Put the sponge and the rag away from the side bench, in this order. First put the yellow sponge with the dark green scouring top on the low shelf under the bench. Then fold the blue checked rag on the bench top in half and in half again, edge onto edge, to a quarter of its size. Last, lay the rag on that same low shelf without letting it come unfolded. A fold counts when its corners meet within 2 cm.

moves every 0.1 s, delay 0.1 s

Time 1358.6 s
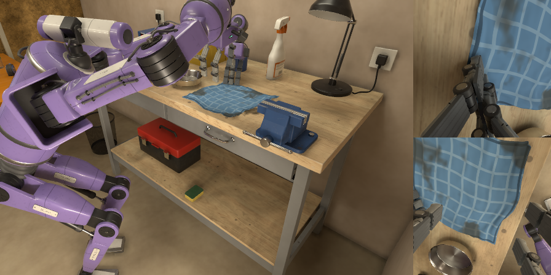C533 R514583494502597524433519428106e475550408 L528619549488593464471462412000e453577584

R520486495501499502500
R511493498
hold
hold
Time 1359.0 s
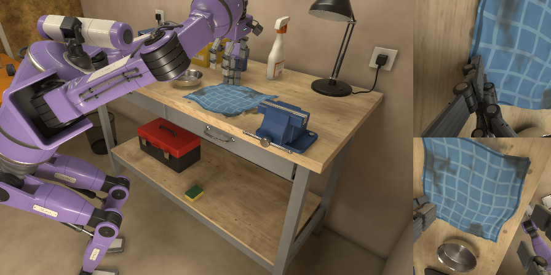C533 R521578492498597525434517427115e476549413 L528619549488593464471462412000e453577584

hold
R501506501499497499490
R501512501499493498472
R502518502500490498500
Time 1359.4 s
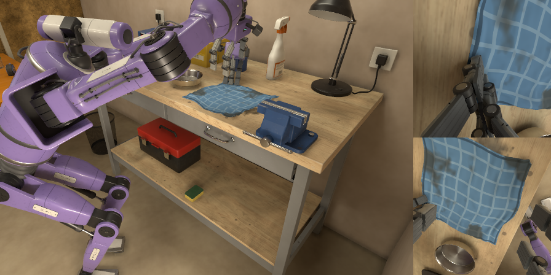C533 R521580492499597524436517425115e476549414 L528619549488593464471462412000e453577584

R502521502500489497460
R502523503499488497460
R502523503499487497460
R503523502499487497474
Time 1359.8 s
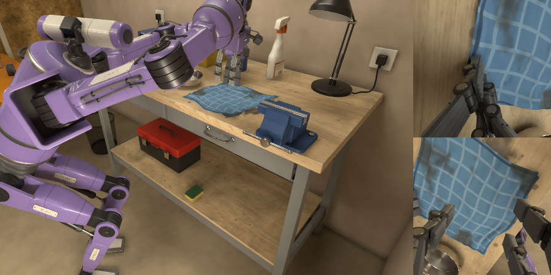C533 R522589493499597523452519415066e478554412 L528619549488593464471462412000e453577584

R502523502499487497475
R502523503500487497500 L500504500
R502523502500487497471
R502522502499488497500 L500503500
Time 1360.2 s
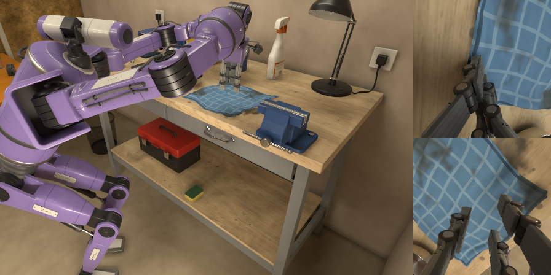C533 R523599494499598522471521407030e479559412 L528619549488593464471462412000e453577584

R502522502499488496475
R502522502500489497500
R502521501500492498500e502506499
R501518501500495499500e501505498
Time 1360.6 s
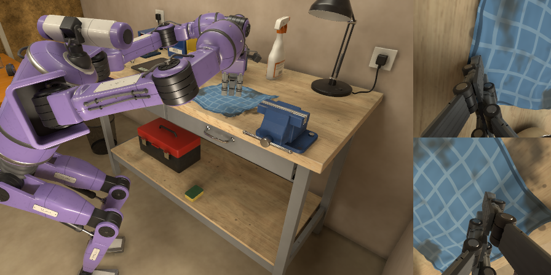C533 R523609495500598521488521403000e481564411 L528619549488593464471462412000e453577584

R500515501500497499500 L500503501
R501514500
R501513500
R500512500
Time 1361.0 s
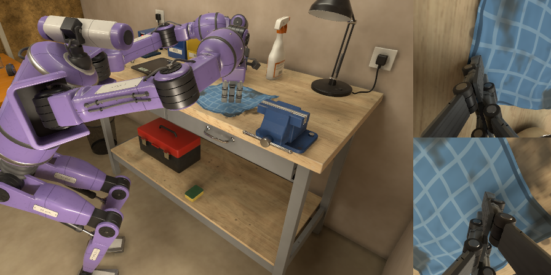C533 R524616495500598521493521402000e481567410 L528619549488593464471462412000e453577584

R500509500
hold
hold
hold
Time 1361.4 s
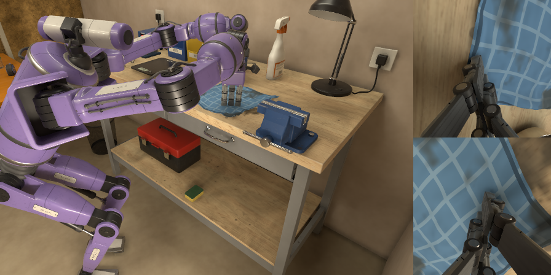C533 R523619495500598521492521402000e482568410 L528619549488593464471462412000e453577584

hold
L500504500
hold
L500503500
hold
R500501500
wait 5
R501501501
R501502501
hold
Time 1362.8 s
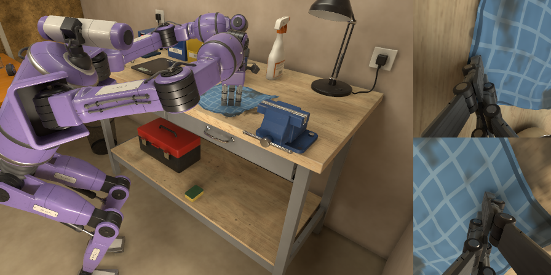C533 R523619495500598521492521402000e482568410 L528619549488593464471462412000e453577584

R500502498
R500502494
R500502489
R500502485
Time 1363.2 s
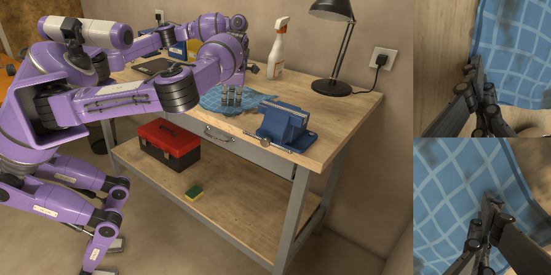C533 R523619494501598521493521402000e482569409 L528619549488593464471462412000e453577584

R500502482
R501502480
R500502480
R500502480
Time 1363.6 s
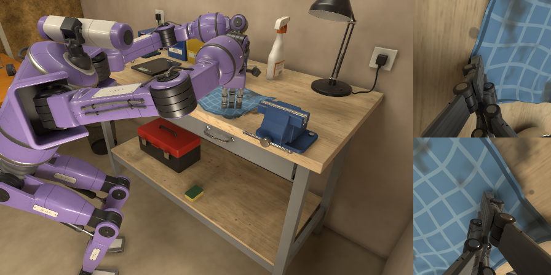C533 R523619487501598521493521403000e480569402 L528619549488593464471462412000e453577584

R500502480
R500502480
R500502480
R500502481
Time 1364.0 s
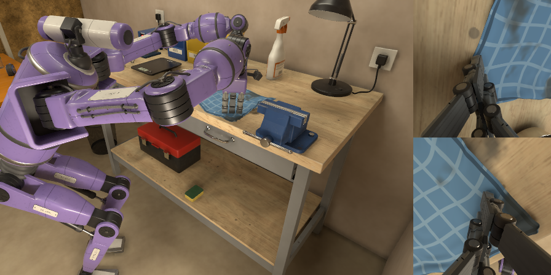C533 R523619479501598521493521403000e478569395 L528619549488593464471462412000e453577584

R500502480
R500502480
R500502482
R500503485
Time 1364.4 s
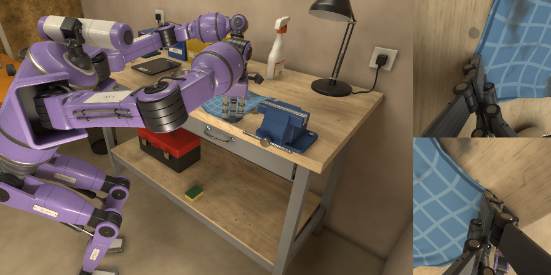C533 R523619470501598521493521403000e475570389 L528619549488593464471462412000e454577584

R500503489
hold
L501504501
hold
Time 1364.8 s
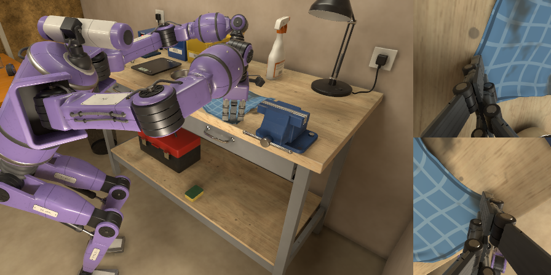C533 R523619466501598521493521403000e474570385 L528619549488593464471462412000e454577584

hold
hold
R500496499
R501488499
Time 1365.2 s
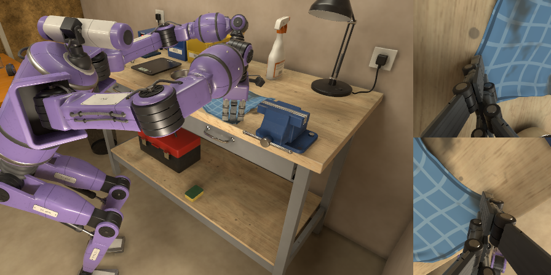C533 R523619466500598521492521403000e474570385 L528619549488593464471462412000e454577584

R501479502
R501475505499498500519
R502476511498496498500
R503480517498494497537
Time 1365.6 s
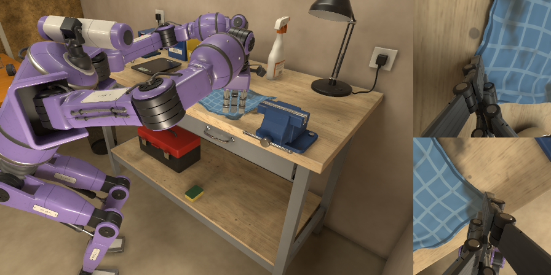C533 R523609467500598520495520402000e474567388 L528619549488593464471462412000e454577584

R503483521497492497500 L500503501
R503483522497491497540
R503483523497492497540e504485525 L500504501
R503484523497492496540e504486526
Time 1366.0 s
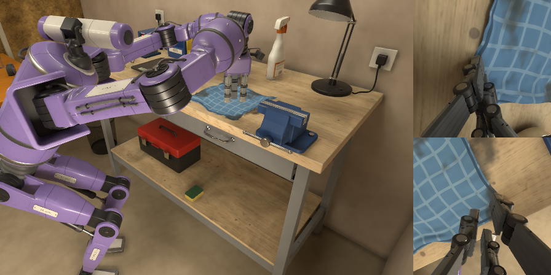C533 R524601476503599516507516402020e477563397 L528619549488593464471462412000e454577584

R503483523497491496540
R504484522497491496540
R504483523498492496531
R503484522498492497524
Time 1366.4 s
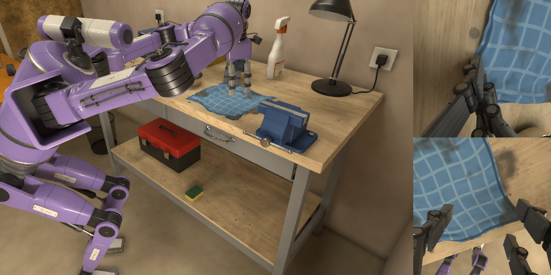C533 R526594486506599512521511403088e478557409 L528619549488593464471462412000e453577584

R503487518498493497500
R502490514498495497500
R501495507
hold
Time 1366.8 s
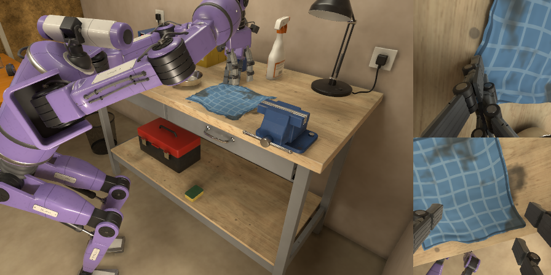C533 R526588493509599510530507405103e478554419 L528619549488593464471462412000e453577584

R501501500
hold
L500503501
L500497500
L500489500501500500510
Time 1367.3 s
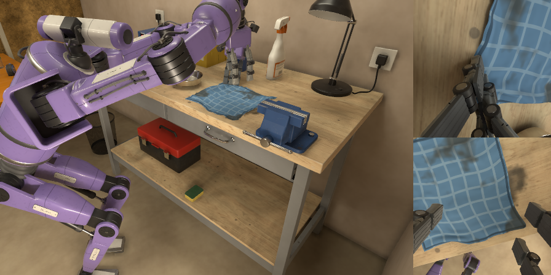C533 R526588493509599510530507405103e478553419 L528619549488593464471462412000e453577584

L498480499500500499507
L494475498500500498523
Re500500500 L488476497502500496500e486486510
L484480497502500494540
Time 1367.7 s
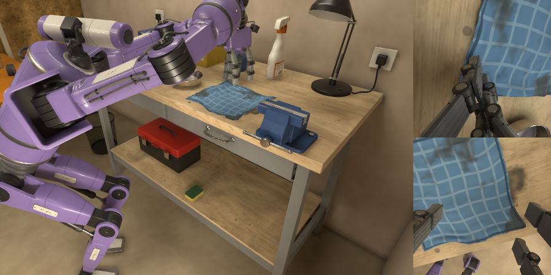C533 R527588493509599510530507405103e478553419 L527611549489593465471463412000e453574584

L481482496502500493538
L480482496502500493540
L481482495502500493540
L481481495502500493540
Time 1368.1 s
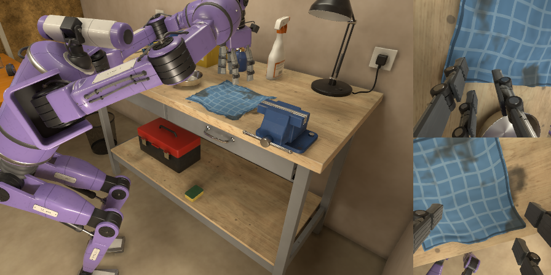C533 R527588493509599510530507405103e478553419 L519603547499595468467470410040e443570592

L480482495502501494500
L480482495502501494527
L481482495502500493500
L482482496502500494521
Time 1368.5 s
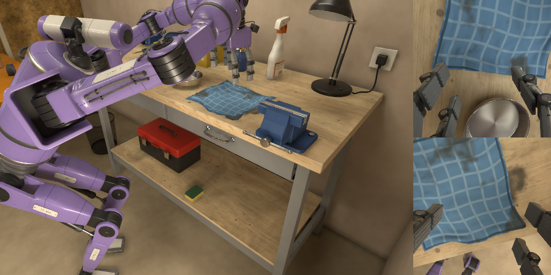C533 R527588493509599510530507405103e478553419 L510595545510596472464477410087e434567597

L484485496501501495500
L489490497501501496500
L494495499
hold
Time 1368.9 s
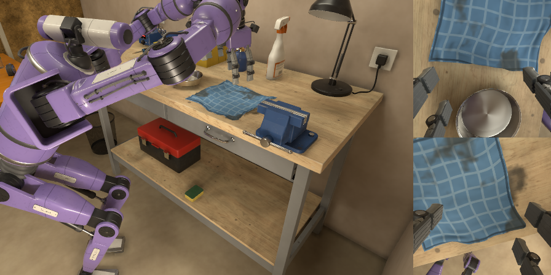C533 R527588493509599510530507405103e478553419 L503588543518595475462483409108e427565600

hold
hold
R500504503500497501489
R500509507501493502470
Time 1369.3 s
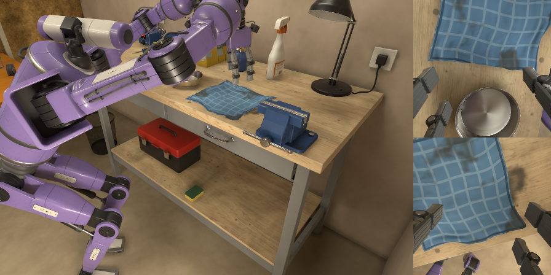C533 R527588493509599510530507405103e478553419 L503588543518595475462483409108e427565600

R501514510501490503500
R501517511501488504460
R500518512501488505460
R500518512501488505460
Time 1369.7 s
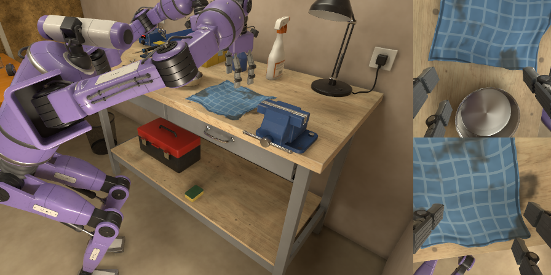C533 R527594497503599512543510410096e480557423 L503588543518595475462483409108e427565600

R500518512502487504460
R501518512502487504460
R501518512501488504460
R501518512501488504460
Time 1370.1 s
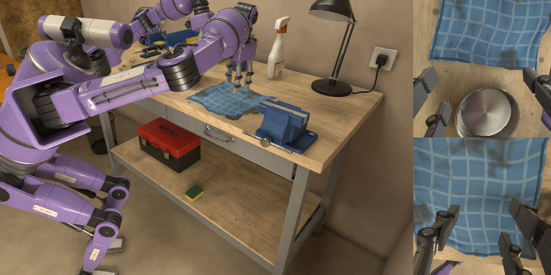C533 R527602503493599514559515421063e482563429 L503588543518595475462483409108e427565600

R500518511501489503460
R500518509501491503460
R501516506501494502473
R501515504
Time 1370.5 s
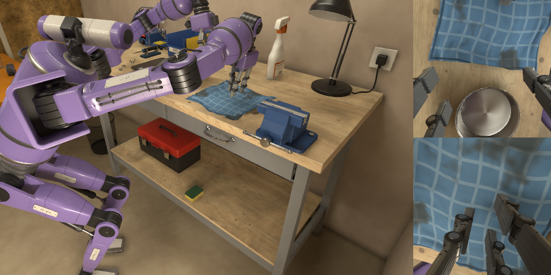C533 R527610507485598514570520432023e483568436 L503588543518595475462483409108e427565600

R501514502500499500500
R501513501
R501512500
R500509500
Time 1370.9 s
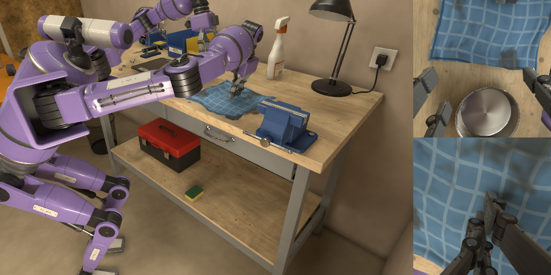C533 R528616509484598514572521434000e483572437 L503588543518595475462483409108e427565600

R500504500
R500501500
hold
hold
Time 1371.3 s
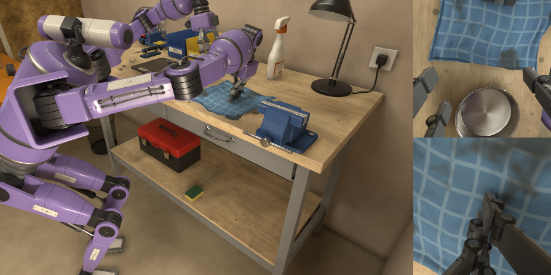C533 R528619509484598514572521434000e484573437 L503588543518595475462483409108e427565600

hold
R500502500
R500503500
R500505500
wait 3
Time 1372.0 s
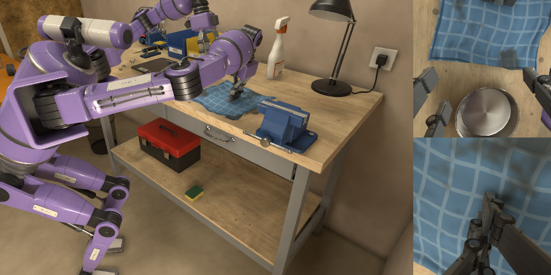C533 R528619509485598514572521434000e484573436 L502588543518595475462483409108e427565600

hold
L501500500
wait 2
L501503498500496501494
L502506496501491502482
L504509494501487504500
L504510493501484505472e508497495
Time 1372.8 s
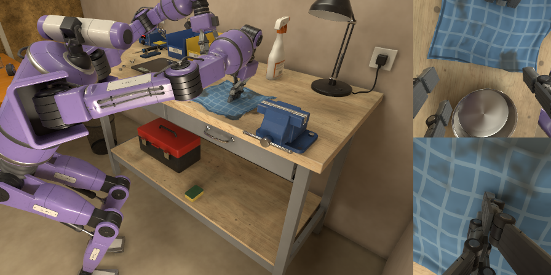C533 R528619509485598514572521434000e484573436 L503589542518595476468483407106e428565599

L504512493502483505500
R500505500 L504512492502483504486
L505512492502483504500
L504511493502482505483
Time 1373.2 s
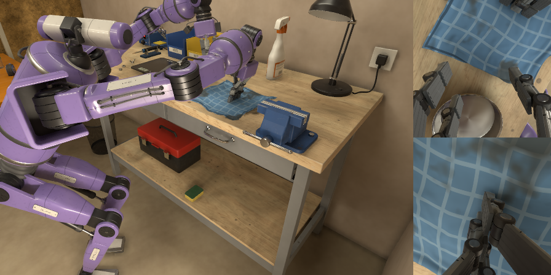C533 R528619509485598514572521434000e484573436 L504594538517597483494484401070e432564597

L504511493502482505500
L504512492502483504483
L504512492501483504500
L504511493501483505483
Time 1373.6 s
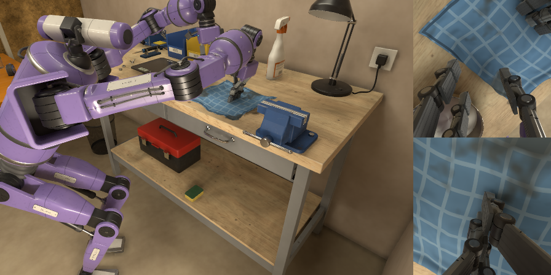C533 R528619509485598514572521434000e484573436 L506599535513599490522488403045e438565594

L504511493502483505500e513498490
L504512492502483505483e512497490
L504511492502483504500
L504512492502483504479
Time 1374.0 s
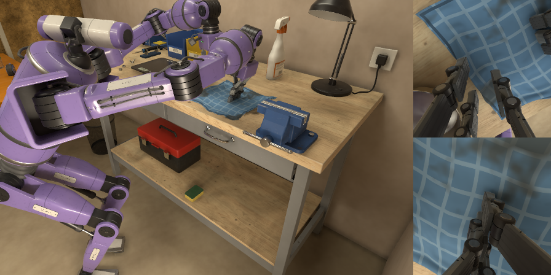C533 R528619509485598514572521434000e484573436 L508604532508600496548493412021e443564590

L504513492501483504500
L504514493501484504500
L503515495501488504500
L502516497501492502500
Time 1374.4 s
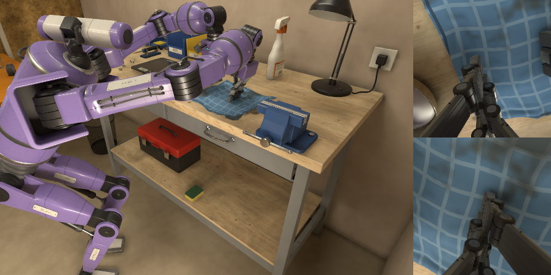C533 R528619509485598514572521434000e484573436 L509609528502600499569498428000e448565586

L501516498
L501515499
L501513500
L500510501
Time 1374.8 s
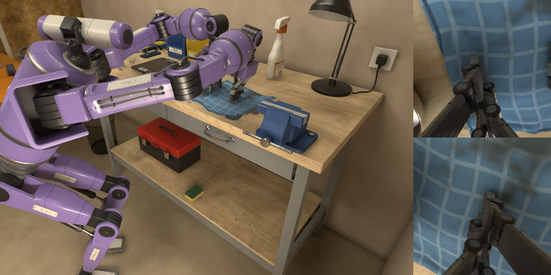C533 R528619509485598514572521434000e484573436 L510616527500600500574500433000e450568585

hold
hold
hold
L501501500
hold
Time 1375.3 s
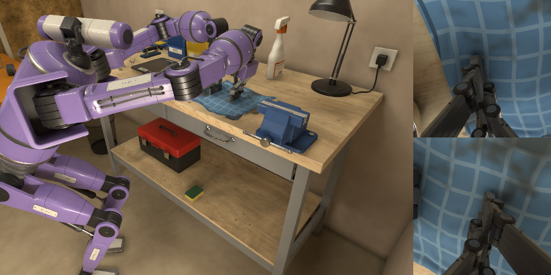C533 R528619509485598514572521434000e484573436 L510619527500600500574500433000e450569586

hold
L500501500
L500502500
L498502502
L496502505
L494501508
L492502509
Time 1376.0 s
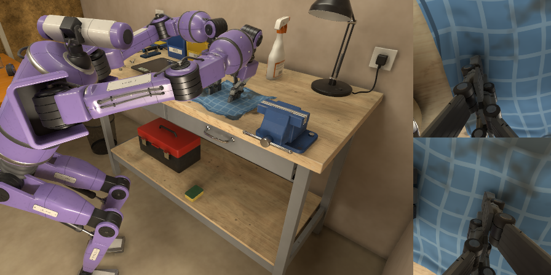C533 R528619509485598514572521434000e484573436 L509619528500600500574500433000e449569586

L491502510
L490501510
L490502510
L491502510
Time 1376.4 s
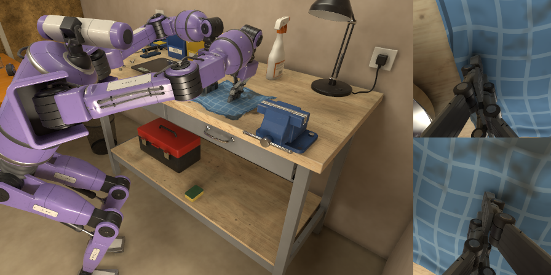C533 R528619509485598514572521434000e484573436 L505619532501600500574500433000e444569590

L491501510
L490502510
L492502509
L494502507
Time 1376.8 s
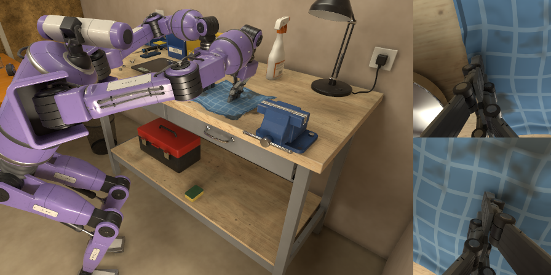C533 R527619509484598514572521434000e484573436 L501619536501600500574499433000e440569593

L496502505
hold
hold
L501502500500500501500
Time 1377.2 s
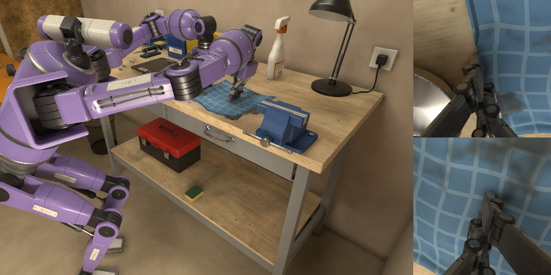C533 R527619509484598514572521434000e484573437 L499619538501600500574499433000e438569595

hold
L501501500
L501495500
L502487499500500500510
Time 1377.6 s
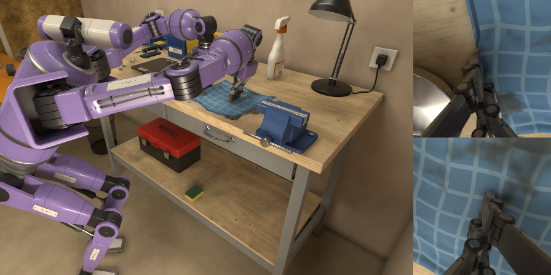C533 R527619509484598514572521434000e484573437 L499619538500600500574500433000e438569595

L502479497500504499507
L502476496501508499517
L501479495501512499500
L500483494501515498526
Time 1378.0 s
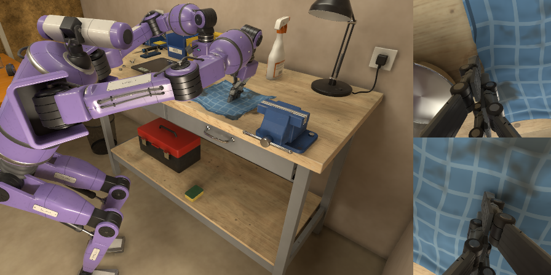C533 R527619509484598514572521434000e484573436 L499610537501600500570500428002e439567593

L500487494501517497500
L500488494501517498533
L500488494501517498500
L500489494500517498514e500494498
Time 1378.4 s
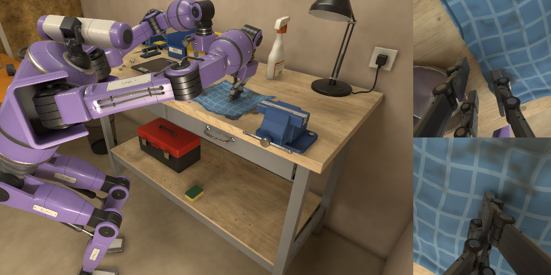C533 R527619509484598514572521434000e484573436 L499604534504600501550499413035e440565592

L500489495500516498500
L500488495501516497514
L499488494501517497500
L499488494501517498514
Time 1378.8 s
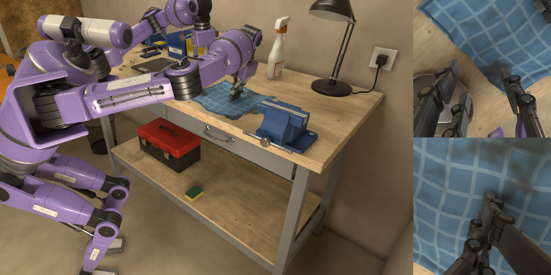C533 R527619509484598514572521434000e484573436 L499598531509600500526498403057e440563591

L500489494501516498500
L500489494500516498514
L500489494500517498500
L500488494501517498514
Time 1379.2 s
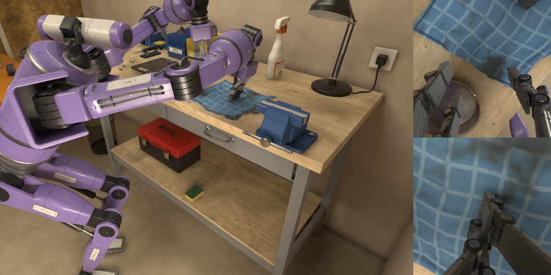C533 R527619509484598514572521434000e484573437 L498593529512599499500499400078e441562590

L500488494501516497500
L500489494501516497514e498494499
L499488495500517498500e499494498
L499488494500516498509
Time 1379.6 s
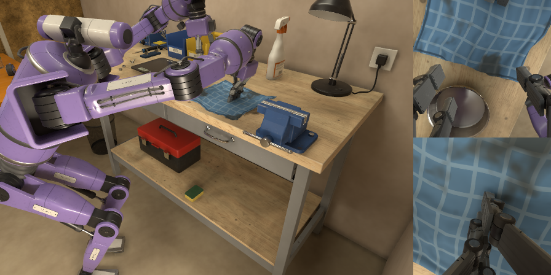C533 R527619509484598514572521434000e484573437 L498587526516599496475501403099e441561590

L500491495501513498500
L501494497501510499500
L501497499
L501500500500501500500
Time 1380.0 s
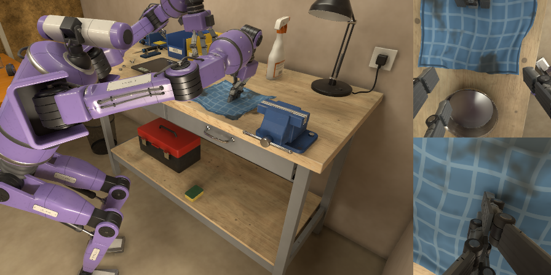C533 R527619509484598514572521434000e484573436 L497583524517598494455502411108e442560589

hold
hold
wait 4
R501500500 L499503497500501501489
R501495499 L497506494501502502469
